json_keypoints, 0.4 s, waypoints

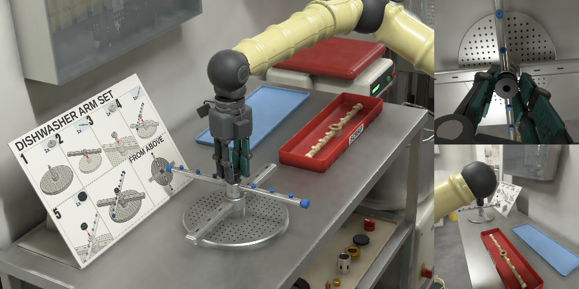R 650 189 135, 0 1 -100, -37 -93 -1, 30. Camera -93 1357 906, 49 -74 -46, -85 -53 -6
{"arm": {"points": [649.4, 188.6, 254.6, 658.9, 212.5, 134.8, 640.1, 166.1, 134.5]}}

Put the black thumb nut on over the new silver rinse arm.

{"arm": {"points": [649.8, 190.2, 251.9, 658.8, 193.7, 131.9, 639.9, 187.2, 132.0]}}
